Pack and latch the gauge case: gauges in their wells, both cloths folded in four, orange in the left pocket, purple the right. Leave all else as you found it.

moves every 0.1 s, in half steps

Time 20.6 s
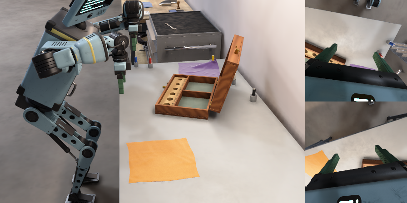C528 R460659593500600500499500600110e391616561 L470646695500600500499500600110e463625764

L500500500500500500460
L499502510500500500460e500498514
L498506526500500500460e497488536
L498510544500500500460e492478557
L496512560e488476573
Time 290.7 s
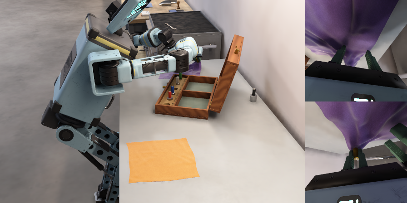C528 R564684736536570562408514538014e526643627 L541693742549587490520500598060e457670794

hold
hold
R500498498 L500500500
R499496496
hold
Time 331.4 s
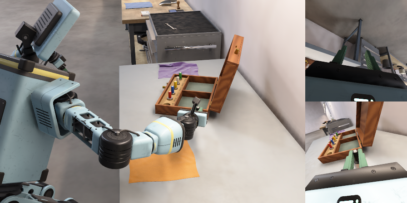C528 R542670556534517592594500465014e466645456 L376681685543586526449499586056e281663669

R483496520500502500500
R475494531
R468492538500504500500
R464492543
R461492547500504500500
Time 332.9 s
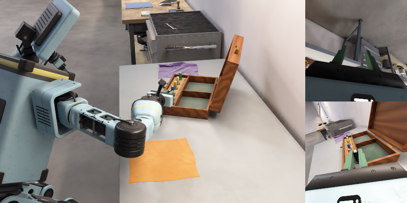C528 R513665590544517588590500456014e477643467 L376681685543586526449499586056e281663669

R469504550500504500500
R481514548
R496524542
R508530531
R511528522
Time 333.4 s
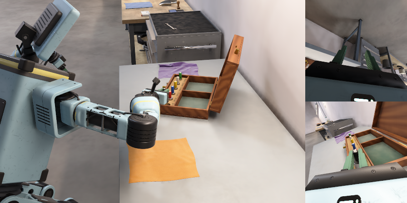C528 R509669602545517587589500454014e486644479 L376681685543586526449499586056e281663669

R508518513
hold
R500502500
R500500500
hold
hold
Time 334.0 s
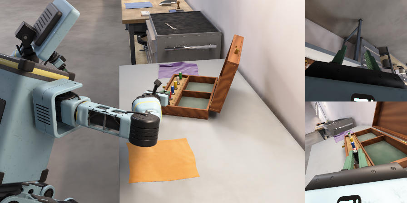C528 R510672604545517588589500454014e487645481 L376681685543586526449499586056e281663669

hold
R502500500
R504504503
R506506503
R504508501
R500510500
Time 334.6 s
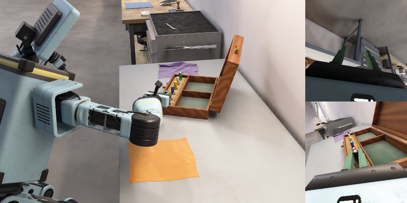C528 R511674605545517588589500454014e487645482 L376681685543586526449499586056e281663669

R498510500
R500510500
R500510500
R500510500
R500510500
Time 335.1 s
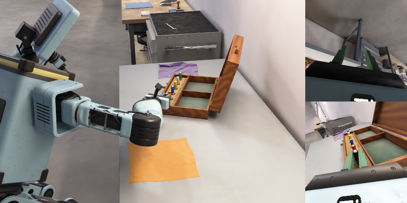C528 R511677605545517588589500454014e488646482 L376681685543586526449499586056e281663669

R500510500
R500510500
R500510500
R500510500
R498510500
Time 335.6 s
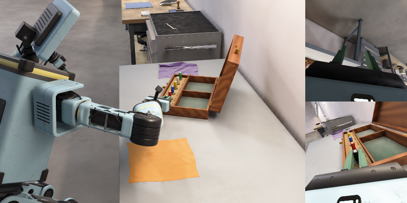C528 R511680605545517587589500454014e488646483 L376681685543586526449499586056e281663669

R498510500
R500510500
R500510500
R500512498
R500500500500500500500
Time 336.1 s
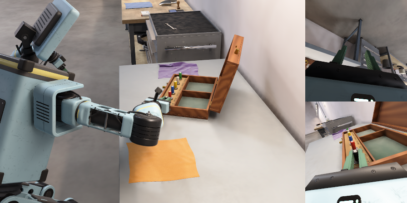C528 R511681605545516588589500454014e488647484 L376681685543586526449499586056e281663669

hold
hold
hold
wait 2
R502500500500500500520
hold
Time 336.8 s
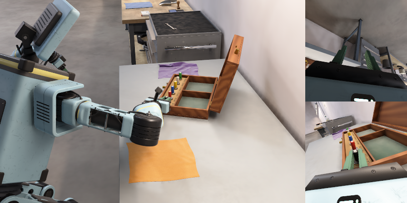C528 R511681605545517588589500454021e488647484 L376681685543586526449499586056e281663669

hold
R500500500
hold
hold
R499482496 L504498501500504502478
R495462493 L510498501500506502500
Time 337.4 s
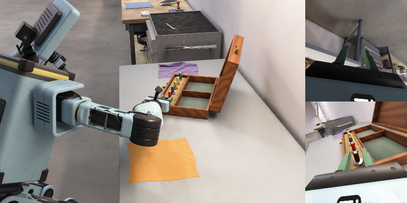C528 R511679604545516588589500454034e488646483 L376681685543587525450499587041e282663669

R490444497498500502500 L514496502500510502500
R488442502497500506500 L516494502501512504500
R484454514492502513500 L520494503501512506500
R481472524487502522500 L522496501499514506500
R477484531484502528500 L522494501499514504500
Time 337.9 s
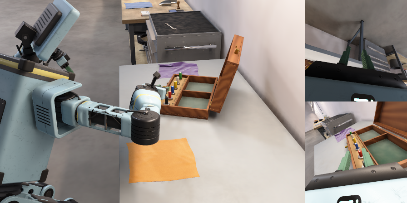C528 R507667607543528585588507453034e488644483 L381679686542589520461497592034e288663672

R475488535484502530500 L520494503501514504500
R473488537484502528500 L520494503501516506500
R473488537484502528500 L522494503499516506500
R473486537484502530500 L522494503499514504500
R473486537484502530500 L522494503501514504500
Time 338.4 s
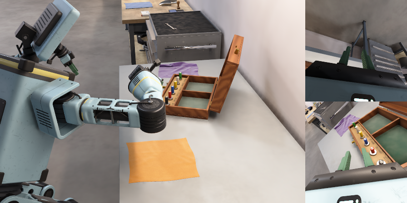C528 R500663617534552578583523449034e493641496 L387678687540590515475496597034e296662674

R470486538484502528500e515472563 L522494503501514504500e518498504
R470490538484502528500 L520494503501514506500
R471490536484502528500 L520494503499514506500
R471492534484504528500 L522494503499514506500
R477496531486512524500 L522494501501514504500
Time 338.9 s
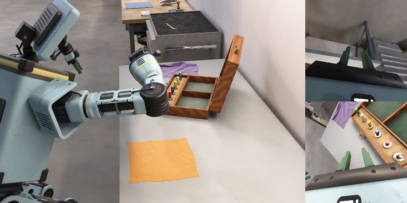C528 R492661627520570568574535442034e496635513 L393676687537592510488495599034e304660675

R482498526489520521500 L522494501501516504500
R485500522489524519500 L520494503501514506500
R487502522490524517500 L520494503499514506500
R487506522490524517500 L522494503499514504500
R487506522492526517500 L522494503501514504500
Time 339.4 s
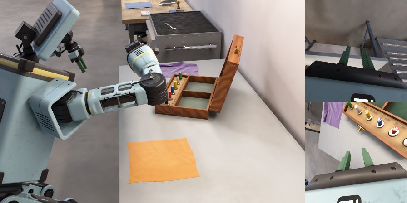C528 R488662633521580556552539424034e496631528 L399674688534594505502494600034e312658676

R485506522492526517500e491480547 L520494503501514506500
R485506522490526517500e491484549 L522494501501516504500
R487506520490526517500e489488549 L520494503499516504500
R485508522490526517500 L520494503499514504500
R485510520490526517500 L520498501499514506500
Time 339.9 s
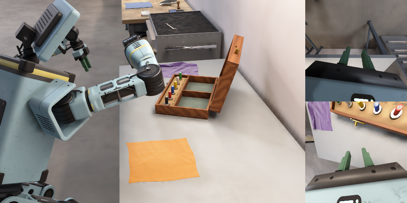C528 R484664638520588543528537412034e493628541 L403674689530596500515495599034e320656676

R484500524492526517500 L522488503501514504500
R487506522492524517500 L520494503501514506500
R485508522490524517500 L520494505501514506500
R485506522490526517500 L522494503501514504500
R485506522490526517500 L520494503501514504500
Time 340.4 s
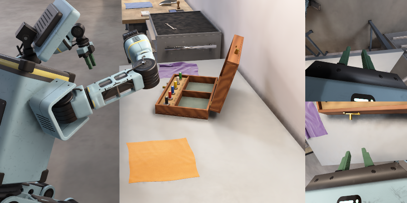C528 R479665645514594530497530405034e489626553 L410671690524597497530495595034e328652675

R485506522492526517500 L518494503501514506500
R483506522492526517500 L520494503499516506500
R483506522490524517500 L522494503499514504500
R483506522490524517500 L522494503501514504500
R483506522492526517500 L520494503501514504500
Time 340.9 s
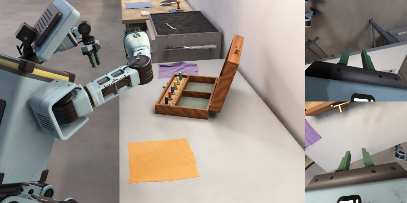C528 R475666650505598519473520406034e483627565 L415670691519598494542497591034e337647673

R485504522492526517500 L520494503501514506500
R484504524490526517500e470496538 L520492505501514506500
R483504524490524517500 L520494503501514504500e530476488
R485504522492522515500 L518494503499514504500
R487504518494520513500 L516494502499512504500
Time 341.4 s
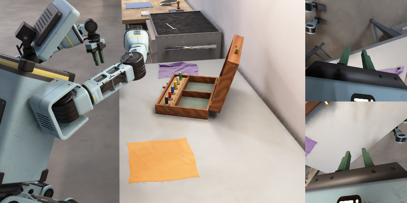C528 R470668657492599510448504415034e475626575 L420668692513599492555500583034e346642670

R490506513495516509500 L512498502502508502500
R493502509497510508500 L508498501502506502500
hold
L502500500
hold
hold
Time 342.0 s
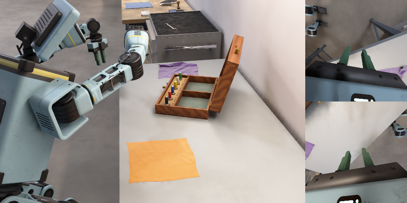C528 R469668658488599508442500418034e472628578 L422667692511599492558500581034e349640668

hold
B499498495
B498495485
R502500498500502500500 B496492473
L503498496 B494489463
R500500498500500500500 B492485454
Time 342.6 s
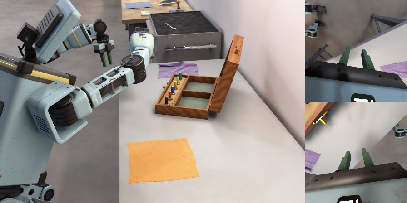C528 R479668646489599509436500423034e476628566 L434668684511599491564500577034e360640665

B491483446
B489481439
B488479432
B487477427
B487477424
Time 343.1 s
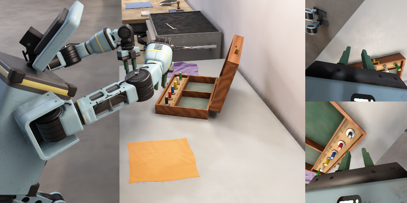C528 R502668607491599511421500438034e483628524 L466667653508599489578500562034e394640648

B486476421
B486476421
B486476422
B487477424
B488478428
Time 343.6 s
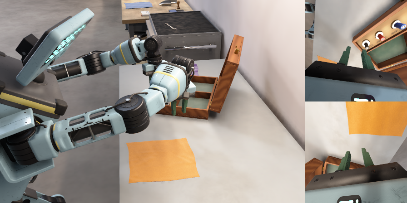C528 R520668540495599514406500467034e477628472 L501667594504599487594500533034e428640616

B489480434
B490481440
B491484448
B493487458
B495490468
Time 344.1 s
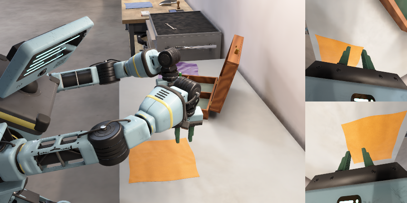C528 R520668493498599514401500488034e464628437 L513667551502599487599500512034e447640588

B496493477
R502500502 B498496487
hold
hold
hold
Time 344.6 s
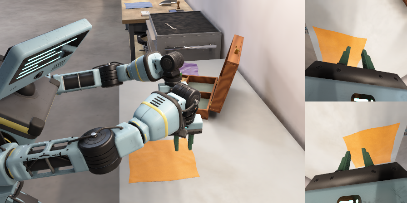C528 R519668484499599514400500492034e460628430 L515667542501599486600500508034e450640582

hold
hold
hold
hold
R504512501498500500500 L504512499502500500500
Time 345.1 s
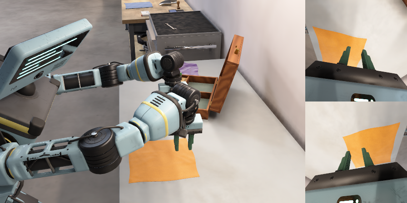C528 R519668484499599514400500492034e460627430 L515667542501599486600500508034e450640582

R508524501496500499500 L509524493
R512536502494500499500 L514536490504500501500
R516544502494500499500 L516544490506500501500
R518550503494498499500 L516550490508500501500
R518552501492498499500 L518552488508498499500
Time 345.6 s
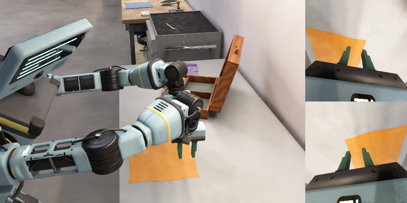C528 R523678485499600509400500491034e461632435 L518677540500600491600501508034e451643576

R518554501492500499500 L518554486508500499500
R520554501492500499500 L518554488506500501500
R514550502494500499500 L514550490504500501500
R508542501496500499500 L509544495504500499500
R504532499 L504534499
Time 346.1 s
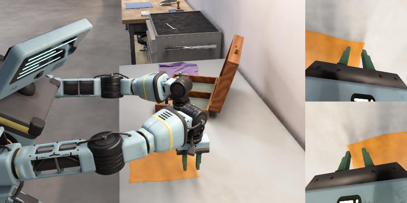C528 R527692485499600503400500491034e462639442 L522691537500600496600501508034e451647568

R502522500 L502524498
R502512500 L500512500
R500504500 L500504500
hold
hold
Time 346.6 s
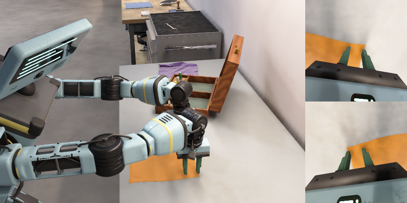C528 R527695485500600503400500491034e462641442 L522694537500600497600500509034e451649568

R500500500
R500506500 L500506500
R500512500 L500514500
R500514500 L500514500
R500510500 L500510500
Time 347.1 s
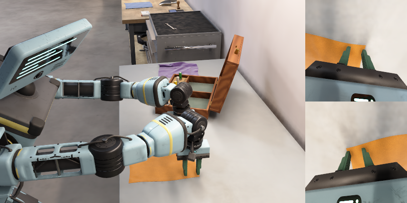C528 R527696485500600503400500491034e462642442 L522696537500600496600500508034e451650568

R500512500
hold
R500510500
R500510500500500500490 L500510500500500500492
R500510500500500500490
R502510500
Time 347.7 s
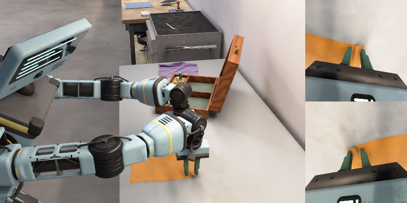C528 R527696485500600503400501491024e462642442 L522696537501600497600500508026e451650568

R502508500500500502504
R502510500500500502497 L502508500500500502495
hold
hold
L502510500
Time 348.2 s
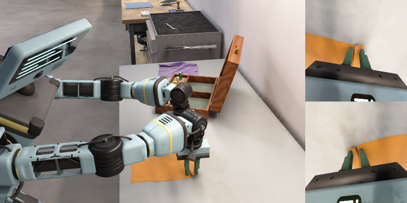C528 R527696485500600503400500491022e462642443 L522696537500600497600500508021e451649567

R500510500500500500493 L502510500500498500494
hold
hold
hold
R502508498500500500495 L502508500498500500494
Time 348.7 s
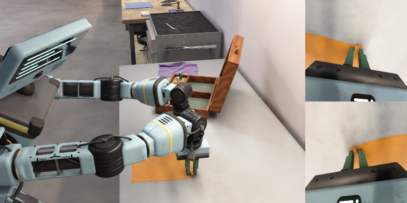C528 R527696485500600503400500491010e462642443 L522696537500600497600500509009e451649567

R502510498
L502510502500500500500
hold
R502510500500500502497 L502510502500500500497
hold
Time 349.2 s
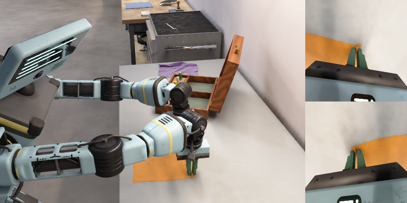C528 R527696485500600503400500491007e462642443 L522696537501600496600500509007e451650568

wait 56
R500508500 L502508500
L502506500
hold
hold
hold
R498500500502500500500 L498498502
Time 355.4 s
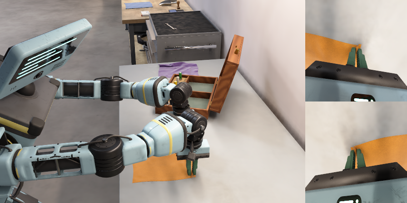C528 R527696485500600503400500491007e462642443 L522696537501600496600500509007e451650568

R492492499 L492490501
R486482498502498498500 L486480500500500498500
R482474499501498494500 L482476499501500496500
R480472499501500492500 L480474499501500494500
R476472497501500492500 L478474499501500492500
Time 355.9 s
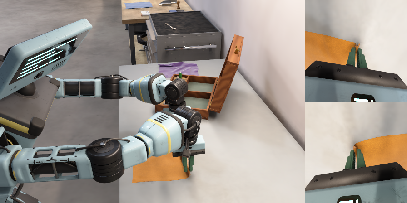C528 R523691485504600504401504490007e462639434 L518691536504600497600497509007e450651575

R478476497501500492500 L478476497501500492500
R482478499501500492500 L482480497501500492500
R486484500501500494500 L486486500501500494500
R490490499 L490490501
hold
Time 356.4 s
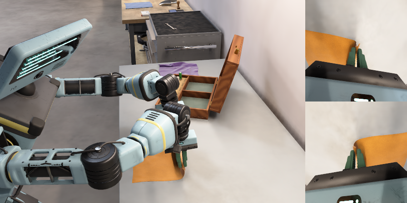C528 R519686484510599505401510491007e461636425 L514686536510599498599490509007e449652582

R498500500500500500500 L500500500500500500500
R500500500 L500500500
hold
R500500500
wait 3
R494496499501500496500 L494496499501500496500
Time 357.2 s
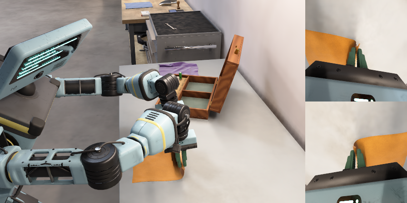C528 R518686484510599505401510491007e461636425 L514686536510599498599490509007e449651582

R486490500501500492500 L486490498499500492500
R478482499502502488500 L478484499500500488500
R474478498500502486500e489480464 L474480498502500486500
R472478496500500484500 L470476498502500484500
R468480498502500484500 L466478495501502482500
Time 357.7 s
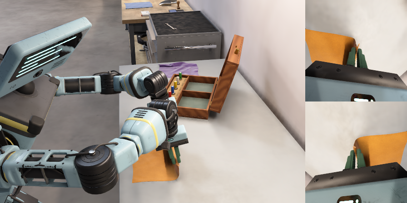C528 R513681484522597505403522491007e458633416 L508681535522598499597478509007e447652590

R462490497503500482500 L464486497501502482500
R462490497501500480500 L464490497501500480500
R464498497501500478500 L462496497501500478500
R464506497501500478500 L462504497501500478500
R464512497501500478500e488500470 L464512497501500478500
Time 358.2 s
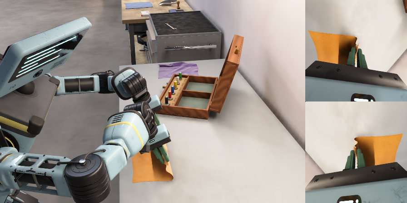C528 R503680483540591507409541492007e455632406 L498679534541591500591459508007e442656599

R466516497501500478500e489500474 L466516497503500478500e488516527
R466518497501500480500 L466518497503500480500
R466516497503500480500 L466516497501500480500
R466522497503500482500 L466524499501500482500
R468524498500500484500 L468524498502500484500
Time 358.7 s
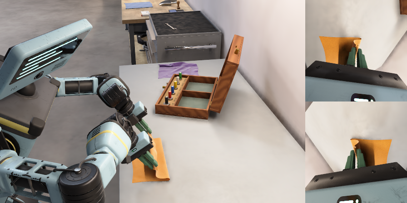C528 R493685482557581509419558493007e452634400 L488684533558581501581442507007e439661605

R470526498500500484500 L470526498502500486500
R470526498502500484500 L472526498502500486500
R472524498502500486500 L474524498502500486500
R478520497499500490500 L476520497502500488500
R482516497499500492500 L482516497501500490500
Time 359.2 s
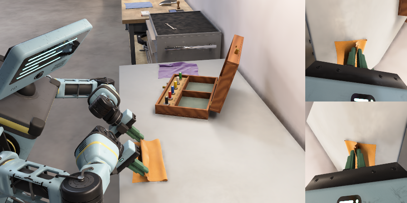C528 R486691481568573510427568494007e452640399 L481690533568573502573432506007e436666606

R488512500501500494500 L488510498
R494506501 L494504501500500498500
hold
L500502500
hold
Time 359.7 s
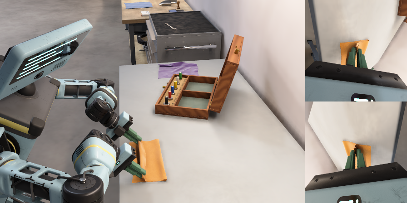C528 R484692481570571510429570494007e452641400 L479692533570571503571430505007e436668606

R500500500500500500517 L500500500500500500517
R498498500 L498498500
R496498499 L498496500
hold
R496500497 L498500500
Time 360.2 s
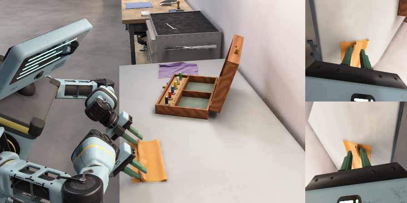C528 R483692481570571510429570494024e452641400 L479691532570571503571430505024e436668606

R488498498 L488500498
R478496499e500492502 L476498499
R472494498 L470494498
R470492498 L470492498
R474486498 L474486498500500500500
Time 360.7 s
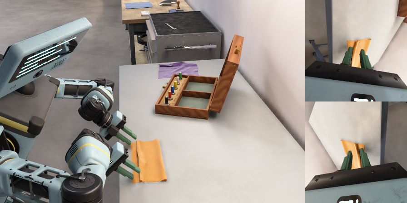C528 R478691480570571510429570494024e452640399 L473690532570571503571430505024e435668606

R480474499 L480474499e515476496
R490464499 L488464498e518452499
R496460499 L496460497e516446498
R500472500 L500472498e508462499
L500492500
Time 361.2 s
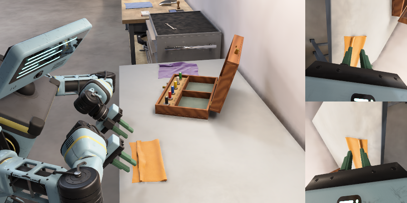C528 R475683480570571510429570494024e452635399 L470682532571571503571429505024e439658605

hold
hold
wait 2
R504504501499500506486 L504502501499500506486
R508506503498500512500 L508506499498500512500e501484504
R512506504497500518500 L512508500497500518500e503472506
